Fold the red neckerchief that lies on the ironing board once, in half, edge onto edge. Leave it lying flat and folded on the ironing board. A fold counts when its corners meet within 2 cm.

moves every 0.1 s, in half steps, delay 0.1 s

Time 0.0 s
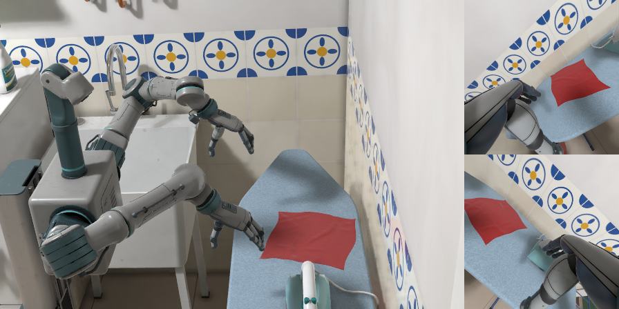C529 R491749592500600499600500504093t515490622i521603619m504605623r487605619l472601598e411698523 L487735684500600500400500496093t515510622i521397619m504395623r487394619l472398598e414716751

hold
Lm500501500
Li498500500m500515501r500508502l500502501
Li496500500m500539494r500536501l501519507
Li495500500m501558477r501558485l504543503
Lm502552466r503561465l508561482
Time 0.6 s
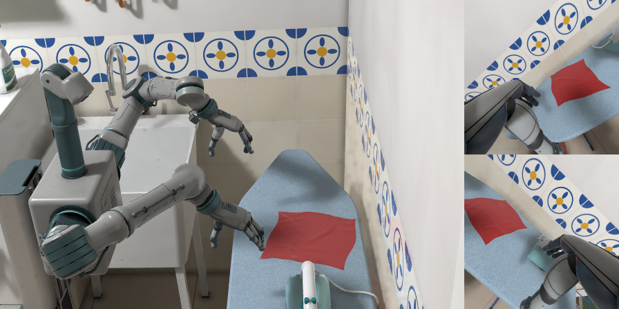C529 R491749592500600499600500504093t515490622i521603619m504605623r487605619l472601598e411698523 L487735684500600500400500496086t515510622i518397619m504422622r487416622l472409603e414716751

Lm502530470r504539462l509549468
Li499500500r503517472l506526473
Lm501503493r501503489l503508484
Lr500501495l502501497
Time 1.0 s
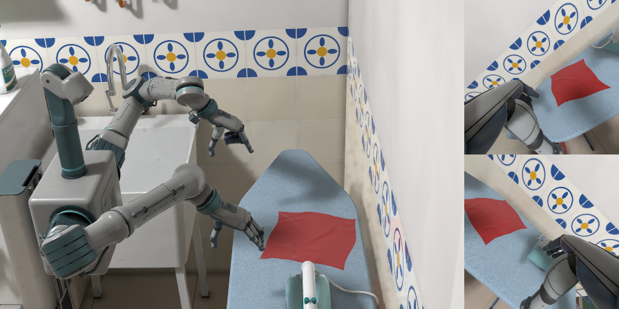C529 R491749592500600499600500504093t515490622i521603619m504605623r487605619l472601598e411698523 L487735684500600500400500496065t515510622i516397619m506463589r491467585l480466578e414716751

Rm500499500 Lr500501496l502501497
Ri498500500m500485501r500493502l500498501 Lr500501497l501500498
Ri496500500m500461494r500464501l501481507
Ri495500500m501442477r501442485l504457503 Ll501500499
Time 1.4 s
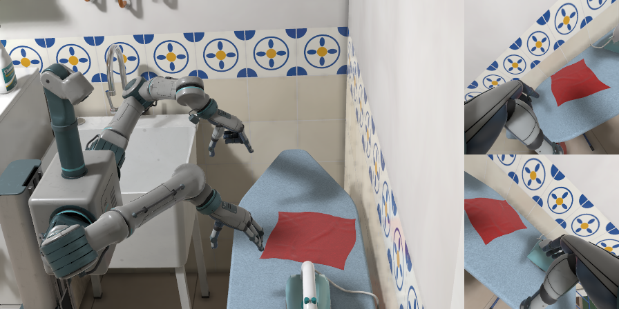C529 R491749592500600499600500504093t515490622i520603619m504597624r487601621l472600599e411698523 L487735684500600500400500496065t515510622i516397619m507464587r491468579l481468572e414716751

Rm502448466r503439464l509439482 Ll501500499
Rm502470470r504461461l509451468
Ri499500500m501489483r503483472l507474470
Rm501497493
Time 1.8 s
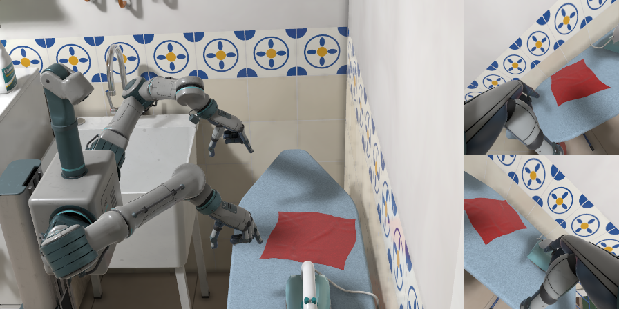C529 R491749592500600499600500504065t515490622i516603619m506538591r491534587l480536582e411698523 L487735684500600500400500496065t515510622i516397619m507464587r491469579l482468571e414716751

Rr500499495
Rl501499498
Rr500500498l501499498 L507498499499500497500
L516496500498500495500
Rl501500499 L526494498500500491500
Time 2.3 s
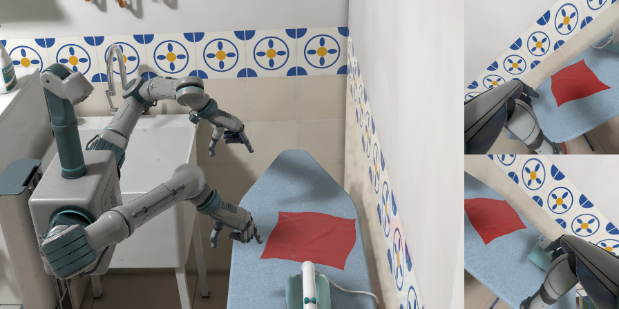C529 R491749592500600499600500504065t515490622i516603619m506536587r491532579l481532572e411698523 L488735684501600500400501496065t515510622i516397619m507464587r491469579l482468571e414716751

L536492497500500488500
L546490496498500483500
L553486495497500480500e506488494
L560482495497502477500e507484492
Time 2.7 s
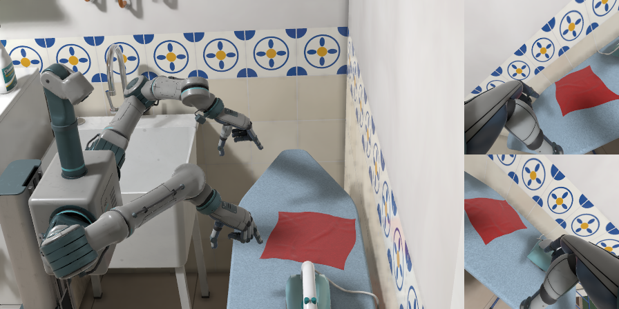C529 R491749592500600499600500504065t515490622i516603619m506536587r491532579l482532571e411698523 L494733683508600499400508496065t515510622i516397619m507464587r491469579l482468571e416715750

L567478494497504473500e509486491
L573478493498504471500e512486491
L575476489497506469500e515488490
L577474486496508466500e516486488
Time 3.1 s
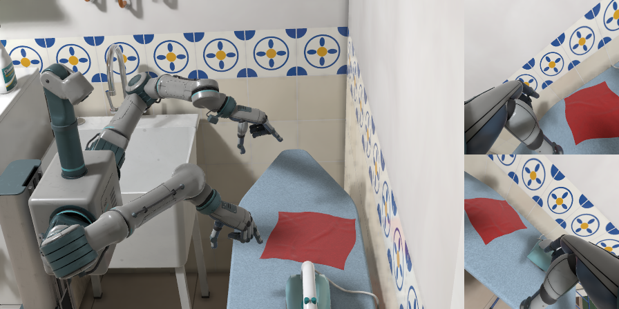C529 R491749592500600499600500504065t515490622i516603619m506536587r491532578l482532571e411698523 L511728681528596496404528498065t515510622i516397619m507464587r491469579l482468571e418711747

L576472483496512466500e515482485
L573470479498516467500e516482484
L569470474498520467500e519484483
L565474470498524467500e519484483
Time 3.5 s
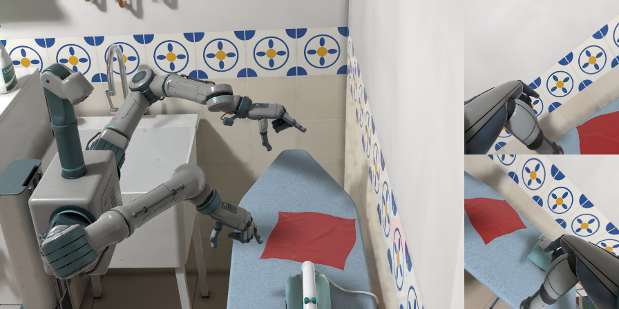C529 R491749592500600499600500504065t515490622i516603619m506536587r491532578l482532571e411698523 L529722677549587491413550505065t515510622i516397619m507464587r491469579l482468571e422707744

L555480467500526468500e518482480
L546486464502530471500e518482480
L538492461504534477500e521484479
L527502460508538482500e521486479
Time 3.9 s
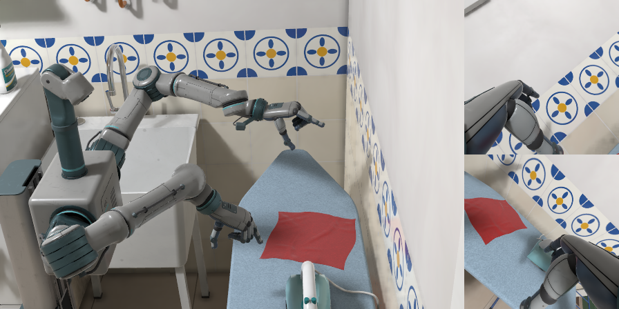C529 R491749592500600499600500504065t515490622i516603619m506536587r491532578l482532571e411698523 L542717670565574480430568521065t515510622i516397619m507464587r491469579l482468571e426702739

L515512460511540485500e519486478
L507522463512542491500
L498532467515544497500
L487540474518544501500e518488476
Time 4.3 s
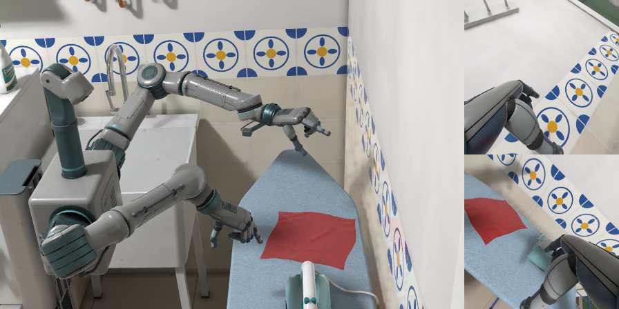C529 R491749592500600499600500504065t515490622i516603619m506536587r491532578l482532571e411698523 L546719660564569466447572545065t515510622i516397619m507464587r491469579l482468571e430698734

L478548481519542506500e516492479
L473556492524540511500e517490477
L469558501526538515500e515488477
L466560511529536518500e515490477
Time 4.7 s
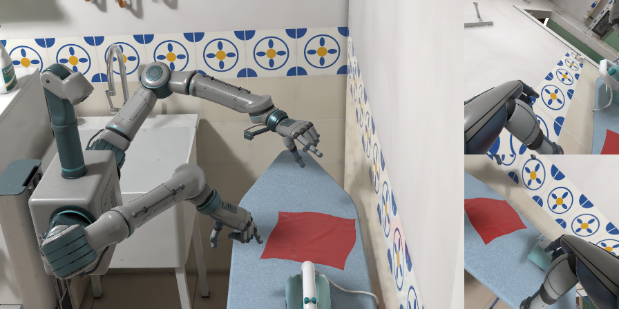C529 R491749592500600499600500504065t515490622i516603619m506536587r491532578l482532571e411698523 L541730656549577459463561570065t515510622i516397619m507464587r491469579l482468571e434696729

L463558521530534519500
L461556529531530522500
L463550534531526522500
L465544538529522521500
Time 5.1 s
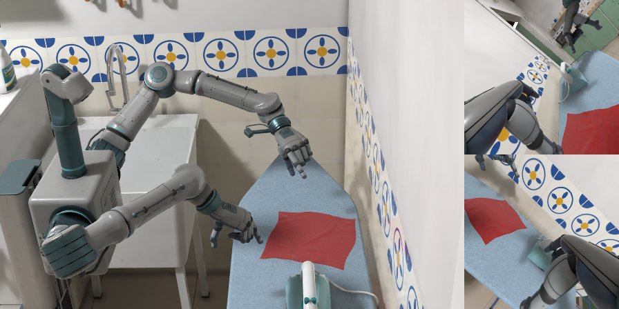C529 R491749592500600499600500504065t515490622i516603619m506536587r491532578l482532571e411698523 L534742659531589466475542588065t515510622i516397619m507464587r491469579l482468571e437694724

L468538542528518520500
L471532543527516517500
L476526539525512516500e509500489
L479520534522510514500
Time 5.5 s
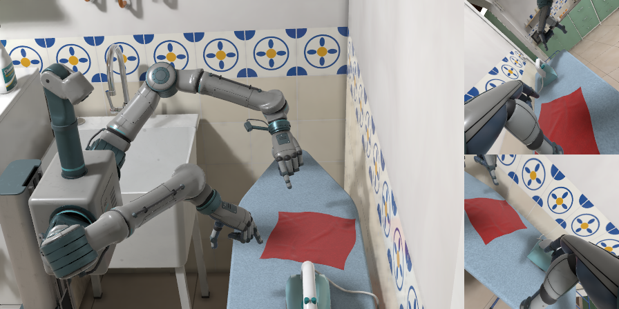C529 R491749592500600499600500504065t515490622i516603619m506536587r491532578l482532571e411698523 L525752670511598486487515598065t515510622i516397619m507464587r491469579l482468571e438692720

L483514530518508512500
L486510524513506510500
L491506516509504505500
L495502509505502503500
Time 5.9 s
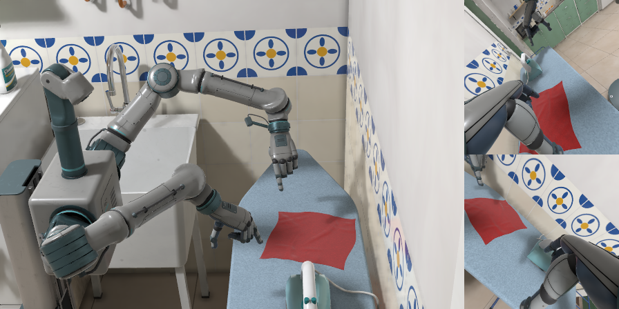C529 R491749592500600499600500504065t515490622i516603619m506536587r491532578l482532571e411698523 L520756677501600499492501600065t515510622i516397619m507464587r491469579l482468571e440692718

hold
hold
R506500515500496500500t500503500i500498501 Lt500497500i500502501
R513498530500492500500t500512500i499489503 Lt500488500i500511503
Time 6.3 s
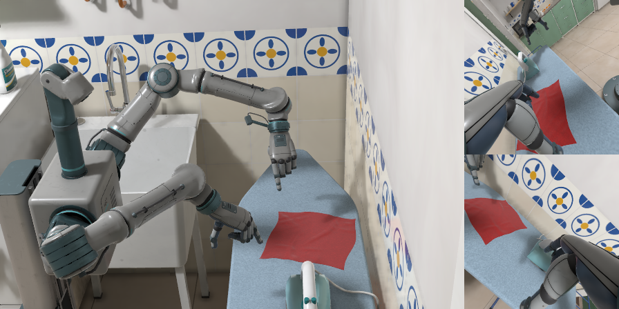C529 R491749592500600499600500504065t515490622i516603619m506536587r491532578l482532571e411698523 L520756679500600502493498600065t515510622i516397619m507464587r491469579l482468571e440692718

R519498547500488500500t500512500 L500498500t500488500
R524498559500484500500t500511500i500489503 Lt500489500i500510503
R526502565500480500500t500512500i500488502 Lt500488500i499508502
R526504565500478500500t500511500i500488501 Lt500489500i499509501
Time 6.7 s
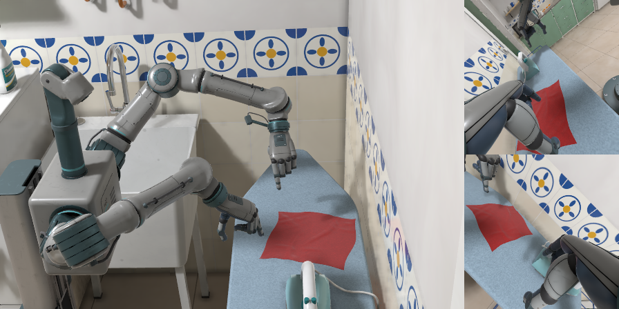C529 R495748602500600499599501513047t515502622i515592622m506536587r491532578l482532571e418695528 L520756679500600502493498600048t515498622i516407622m507464587r491469579l482468571e440692718

R527506563502478501500t500509500i500489501 L501504498t500491500i500511501
R527510563502478501500t500506500i500494500 L500506500t500494500i500511501
R526516560500476500500t500504500i500497500 L500510500t500496500
R524520559500476500500t500499500 L500514500t500496500
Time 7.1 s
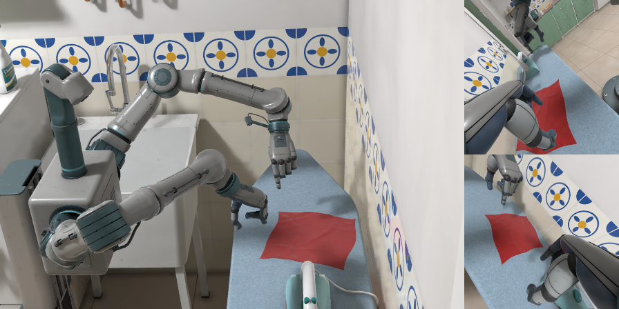C529 R501750616499600499596502529029t515513622i515579623m507536587r491532578l482532571e428693537 L520757678500600502493498600030t515487622i515420623m507464587r491469579l482468571e440692718

R521522553502476501500t501508499i501486499m500499498r500499497l501500498 L500516500t500496500i500499500
R519526547503476499500t500502500i499500500m499500500r500500499l500501500 L500518500t500500499i500501500
R518530542501476498500t500507499i500493500m500500499r500500499l501500500 L500522500t500499500
R516534537500474500500t499498500i499507500m500501501r500500501l500500502 L500526500t500499500i500497500
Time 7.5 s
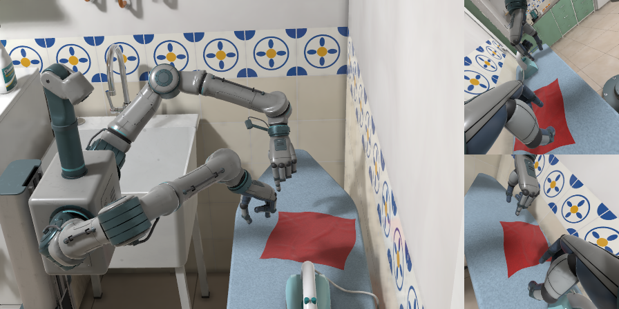C529 R506755628498600499588502547019t516519622i516571623m506536586r491531577l482532569e437696544 L520760678500600502493498600024t515482622i515423623m507464587r491469579l482468571e440693718

R514540533500474500500m500500501 L500530500t500502500i500501500
R512544527500476500500i500506500 L500532500t500499500
R509546521502476501500t500499500 L500534500
R507546516503478499500 L500536500t500498500
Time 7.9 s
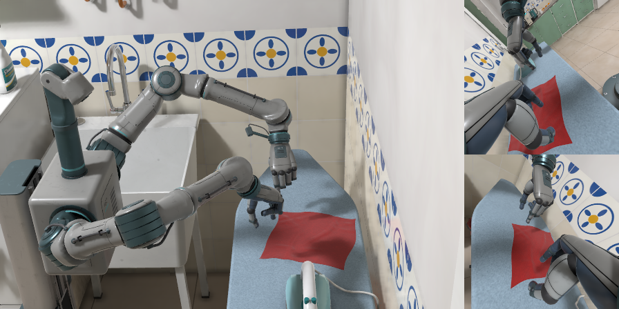C529 R509762635498600498579503561024t515518622i515576623m506536587r491531578l481532571e444702548 L520766678500600502493498600025t515483622i515423623m507464587r491469579l482468571e442695719

R504546509501486498500 L500536500
R502542505500494500500 L498532499
R500534504 L498526499
R501524503 L499518502
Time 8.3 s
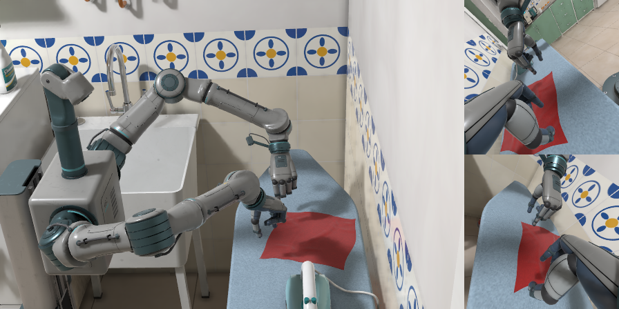C529 R510773638498600498570503571025t515517622i515578623m506536587r491531578l481532571e447708549 L520774678500600502493498600023t515482622i515424623m507464587r491469579l482468571e444697719

R500512500 L500508500
hold
hold
hold
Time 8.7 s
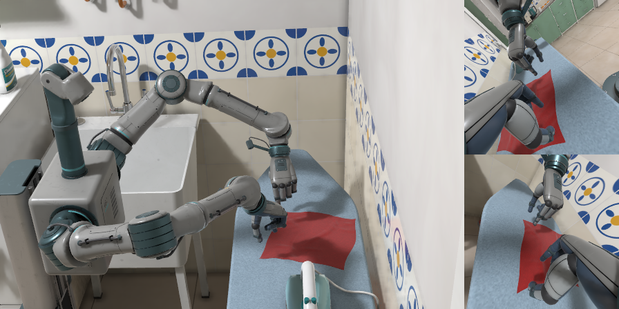C529 R510776638498600498570502571025t515517622i515578623m506536587r491531578l481532571e448709550 L520776678500600502493498600023t515482622i515424623m507464587r491469579l482468571e444698720

R500518500t500503500i500499500l501501500 L503518502t500497500i500502500
R500538500500498500500t501510499i501492500m500499497r500499497l501500498 L507536504
R502546501t500503500i500498500m500500499r500500499l501500500 L507542504t500498500
R502542501t500499500m500501500 L505540503
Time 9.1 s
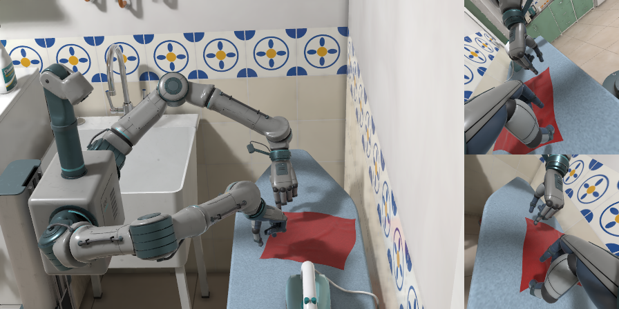C529 R510780638498600498570502572021t515520622i515576623m506536587r491531578l482532570e449711550 L520780679500600502493498600020t515480622i515426623m507464587r491469579l482468571e446700719

R499532502m500501502 L503530502
R497524501m500500501 L502522501
R500512500
hold
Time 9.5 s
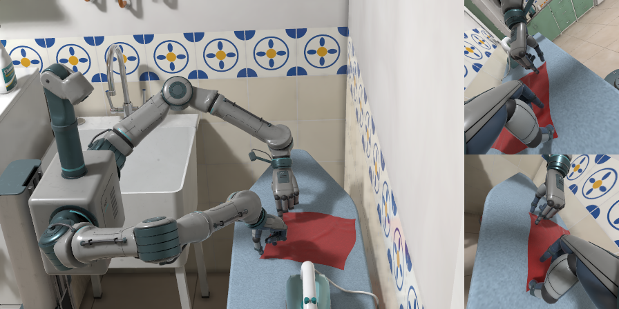C529 R510787639498600498569502572021t515520622i515576623m506537587r491531578l482532570e450714550 L521787679500600502493498600019t515479622i515426623m507464587r491469579l482468571e448703719

L498500499
L498500499502500501500
L500500500
hold
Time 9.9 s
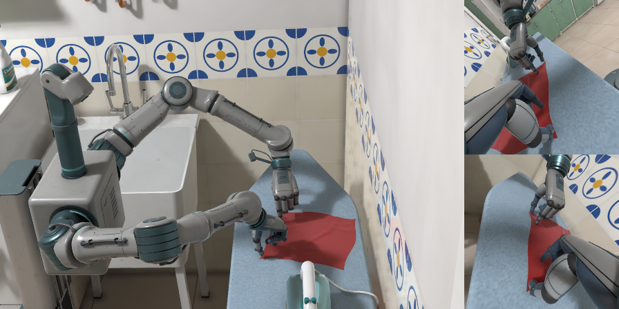C529 R510788639498600498569502572021t515519622i515576623m506536587r491531578l482532570e451714551 L521788679500600502493498600019t515479622i515426623m507464587r491469579l482468571e448703719

hold
R500502500 L500502500
R500506500 L500506500
R500508500 L500508500
R500508500 L500508500
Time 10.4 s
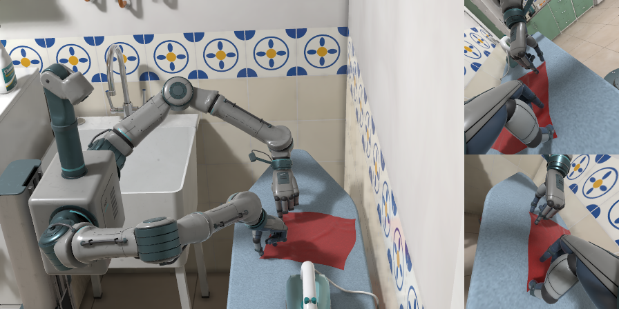C529 R510788639498600498569502572021t515519622i515576623m506536587r491531578l482532570e451714551 L521788679500600502493498600019t515479622i515426623m507464587r491469579l482468571e448704719

R500508500 L500508500
R500508500 L500508500
R500508500 L500508500
R500508500 L500508500
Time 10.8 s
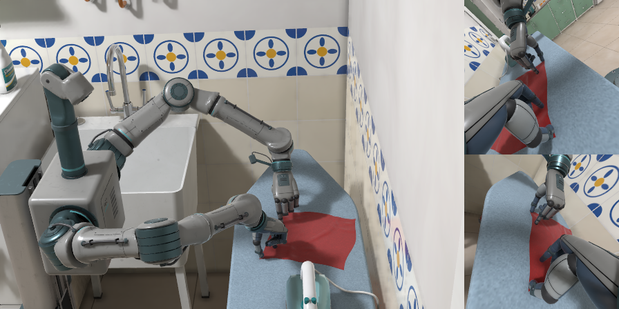C529 R510790639498600498569502572021t515519622i515576623m506536587r491531578l482532570e451715551 L521790679500600502493498600019t515479622i515426623m507464587r491469579l482468571e449704719

Li500499499
hold
hold
hold
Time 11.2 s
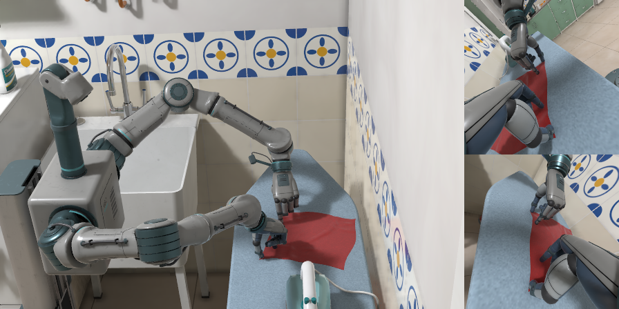C529 R510790639499600499569502572021t515519622i515576623m506536587r491531578l482532570e451715551 L521790679500600502493498600019t515479622i515427623m507464587r491469579l482468571e449705719

Rt500499501 Lt500496499i500501500r500500499
R500508500 L499508502t501492498i501506500m500501497r500501496l501500497
Lt501489498i501509500m500502496l502501496
L501510503m500502496r500501496
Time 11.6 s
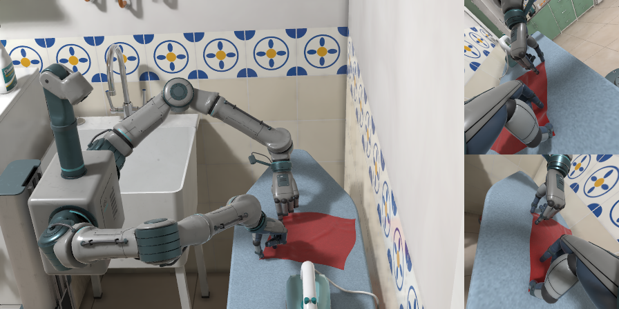C529 R510790639499600498569502572021t515519622i515576623m506536587r491531578l482532570e451715551 L521790679500600502493498600014t516474621i515427622m507464585r491469577l482468569e449705719

R501510498 Lm500502496r500501496l502500496
Rt501499500i499501499 Lm500502496r500501496l502501496
Lt499501501i500504500m500501496r500501496l501501496
Lt499502501m500501496r500501496l500500497
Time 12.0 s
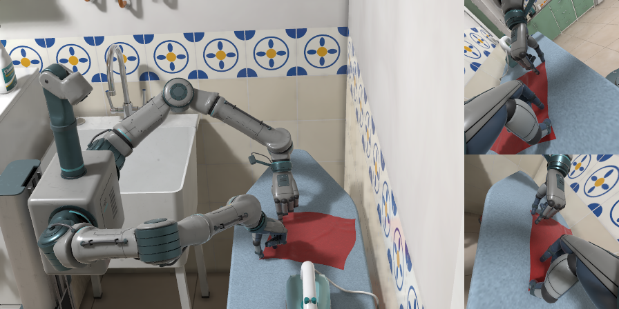C529 R510790638499600498569502572021t515520622i515576623m506536587r491531578l482532570e451715551 L521790678500600501493499600006t516469620i515429623m507467580r492470573l483469564e449705719

Rt501498501 Lm500500498r500500497l500499500
Ri500500501 Lt500500501m500499501r500500499l500499503
Rt500503501i500495501 Lt500498500i501506499m500498503r500499502l500499504
R502510501t500504500 L501510503t500493499i501511499m500499502r500500501l500500503
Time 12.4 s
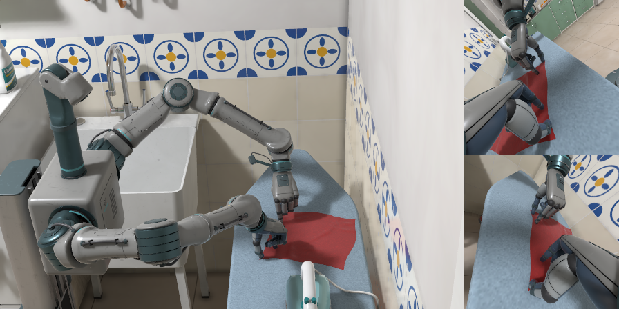C529 R510790638498600498569502572021t515520622i515577623m506536587r491531578l482532570e451715551 L521790678500600501493499600007t515470621i515429623m507467578r492470571l483469563e449705719

R503510502i501491500 Lt501491498i502514498m500501497r500500496l501500498
R503510502499500502500t500505500i501490499 Lr500501496l501500496
R504510505i501491499 L503510504t500494498i501511498m500501496r500501496
L501510503504502500500i501510498m500501496r500501496l501500497
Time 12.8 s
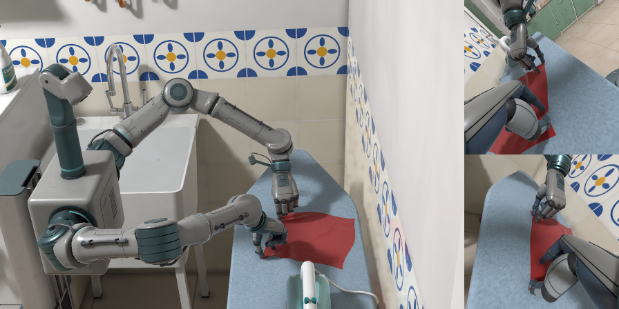C529 R510790639498600498569503572016t515521622i515569623m506536587r491531578l482532570e451715551 L521790678500600501493499600000t516462620i516435623m507467577r492471569l483469561e449705719

Rt500506500i500497500 L501510503m500501496r500501496l501500497
R503510502 Lt500498500i501507498m500501496r500500496
R504510505t501507499 L503510504t500497500i501507498m500500497r500500496
R506510506499500502500t500508499i500497499 L503510504503500502500i501507498m500500497l500500499
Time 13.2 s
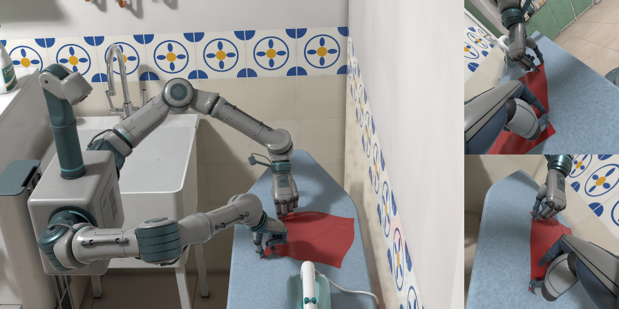C529 R510790639498600498569503572014t515521623i515564623m506536587r491531578l482532570e452715552 L521790678500600503493497600000t516459619i516441621m507468572r492471566l483469558e449704718

Ri501495499 L503512504
R505508503i500498500
R505508503t501507500i500503501 L501510503
Rt500507500i499503501
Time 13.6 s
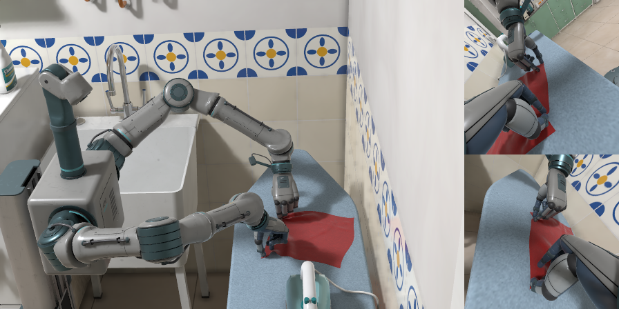C529 R511790639497600497569505572009t515524622i516561622m506536587r491531578l482532570e452715553 L521790677500600504493496600000t516458619i517443621m507468570r492471564l483469557e449704718

R504510505498500499500t500508499i500497499
R504510505t500509499 L502512501503500502500
Rt501510499
R505510503t501509499i499504501 L502510501
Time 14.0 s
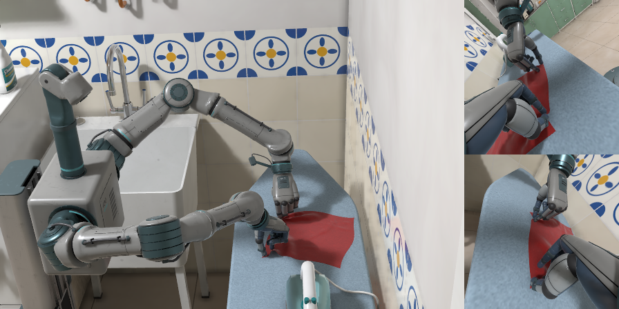C529 R511790640497600496570505572006t514526623i516559621m506536587r491531578l482532570e452715554 L521790677500600505493495600000t516458619i517444621m507468570r492471564l483469557e450704717

R507510504499498502500t501509499i499506501 L502510501502500501500
Rt501509499i500504501
R505508503t501509499i500501500 L502510501502500501500
R505510503t501509499
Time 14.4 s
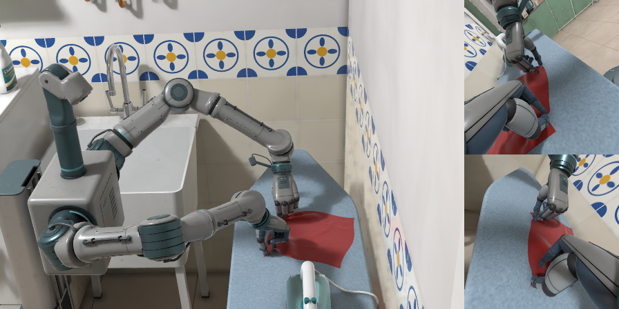C529 R511790640496600495569506572005t514530623i516564622m506536587r491531578l482532570e453715555 L521790677500600505493495600000t516459619i517445621m507468570r492471564l483469557e450704717

R504510505t501509499i500499500 L501510498502500501500
R504510505
R505510503499502502500t501509498 L501510498502500501500i500502500
R505510503t501509499i500497500
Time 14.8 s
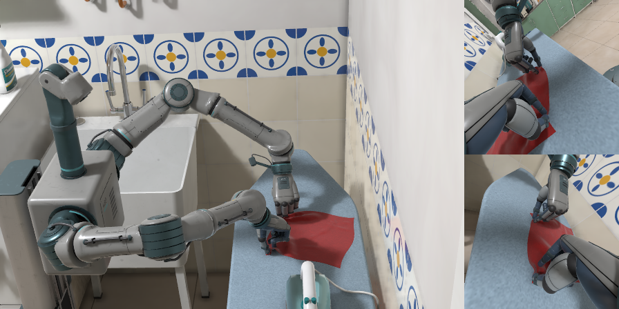C529 R512790641496600495569506572001t514534623i516563622m506536587r491531578l482532570e453715555 L521790677500600506493494600000t516460620i517446620m507468570r492471564l483469557e450703716

Ri501496499 L501510498502500501500t501493498i501504499
Rt501507499i501495499 Lt501490498i501506498
R505510503t501509498 L501510498502500501500
R505510503499498502500t501509498i499504501
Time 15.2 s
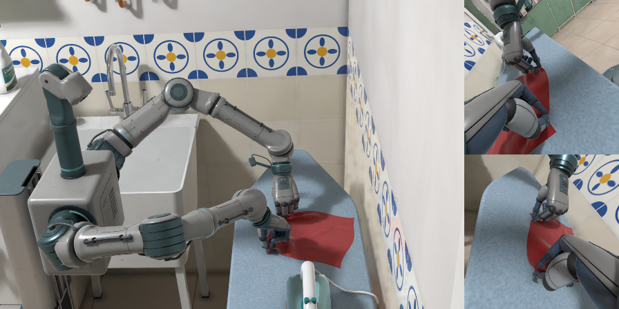C529 R512790641496600495570507572000t514537624i517559622m506536587r491531578l482532570e453715556 L521790676500600507493493599000t516460620i517446621m507468570r492471564l483469557e450703716

R505510503t501509498
R505510503t501509498i499500500
R505510503i500496499 L502510497502500501500
hold
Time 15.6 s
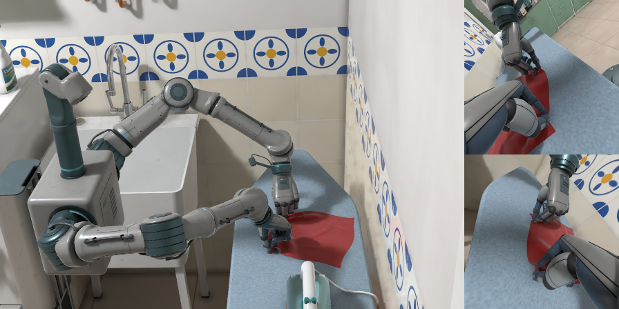C529 R513790642495600494569508572000t515538624i516561622m506537587r491531578l482532570e454715557 L521790676500600508493492599000t515459621i517445621m507468570r492471564l483469557e450703716

R503512502499500502500t500505498i500497499
R503512502i500499500
R503510502i499506501
Rt500505498i499506501
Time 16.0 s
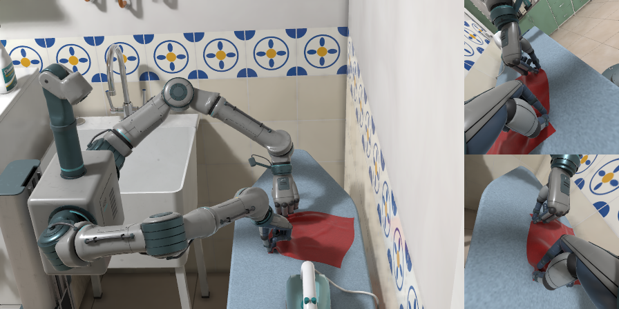C529 R513790642494600494569509572000t515538624i516558621m506537587r491531578l482532570e454716557 L521790676500600508493492599000t515458621i517445621m507468570r492471564l483469557e450702715

Ri500497499
Ri500497499
Rt501504499i500502501
Ri499506501
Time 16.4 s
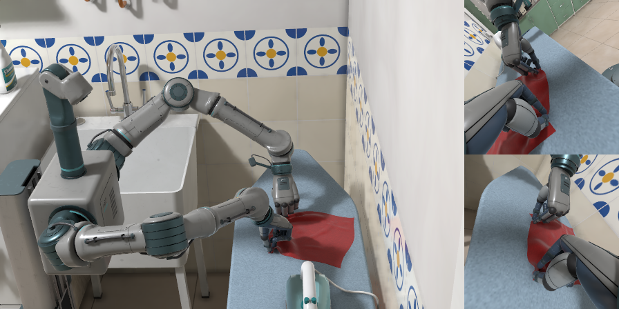C529 R513790642494600494569508572000t515538623i516558621m506537587r491531578l482532570e454716557 L521790676500600508493492599000t515458621i517445621m507468570r492471564l483469557e450702715

hold
R502510501i500497500
hold
R502512501i501495499
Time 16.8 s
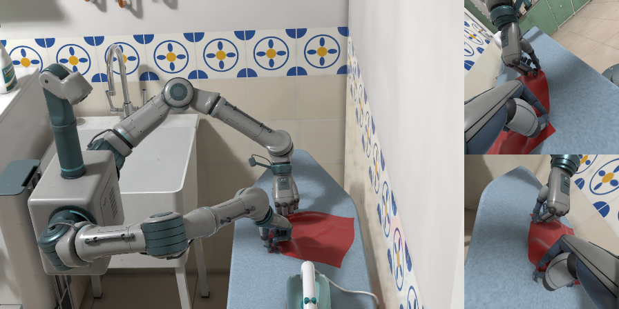C529 R513790642495600494569508572000t515538623i516562622m506537587r491531578l482532570e454716557 L521790676500600508493492599000t515458621i517445621m507468570r492471564l483469557e450702715

Ri501495499
hold
Ri500498500
Ri500497499
Ri500497499
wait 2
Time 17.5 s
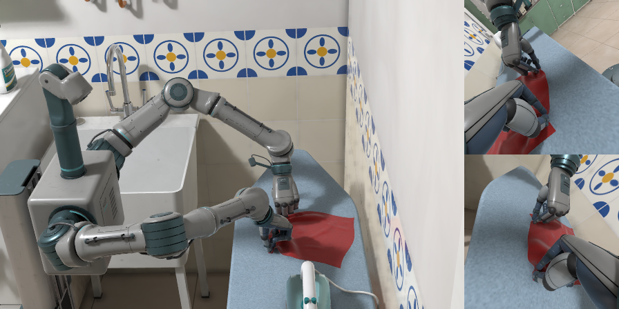C529 R513790642495600494569508572000t515538624i517554620m506537587r491531578l482532570e454716558 L521790676500600508493492599000t515458621i517445621m507468570r492471564l483469557e450702715

Ri500501500
R502510501
hold
Rt500506498i498513503
Rt501511496i499508502m500499498r500499498l501500499
R500512500t502515494i500501500m500498496r500499496l501499497
Ri501494499m500498496l502499496
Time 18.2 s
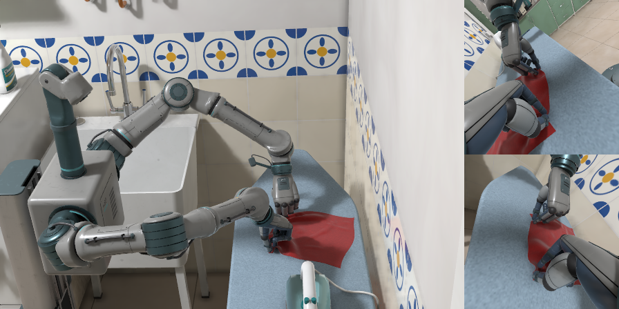C529 R513790642494600494569508572000t515539623i516563622m506537587r491531578l482532570e454716558 L521790676500600508493492599000t515458621i517445621m507468570r492471564l483469557e450702715

Rm500498496r500499496l502499496
R501510498m501498496r500499496l502500496
Rt499509498i501494499m501498496r500499496l501499496
Ri501494498m501498496r500499496l501499496
